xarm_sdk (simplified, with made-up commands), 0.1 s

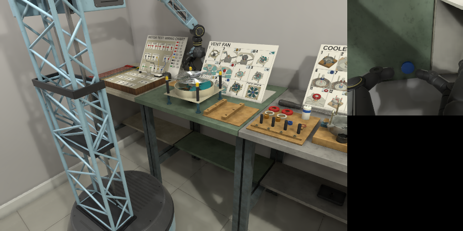R 857 -10 838, 4 4 -100, 23 97 5, 46, tips 0 -36 158, 30 124 157, 0 33 160, -30 125 157. Camera -541 -923 1322, 68 58 -45, 61 -79 -8
arm.set_servo_cartesian([856.9, -9.8, 838.1, 177.2, 1.8, 166.8])
arm.set_gripper_position(257)
arm.move_thumb(0.0, -36.1, 157.8)
arm.move_index(30.3, 123.9, 157.4)
arm.move_middle(0.0, 33.2, 159.9)
arm.move_ring(-30.3, 124.6, 156.9)

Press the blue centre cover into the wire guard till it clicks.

arm.set_servo_cartesian([868.6, -2.4, 830.9, 176.8, 2.3, 170.3])
arm.set_gripper_position(256)
arm.move_thumb(0.0, -36.8, 157.9)
arm.move_index(30.3, 124.2, 157.1)
arm.move_middle(0.0, 32.9, 159.7)
arm.move_ring(-30.3, 124.7, 156.8)
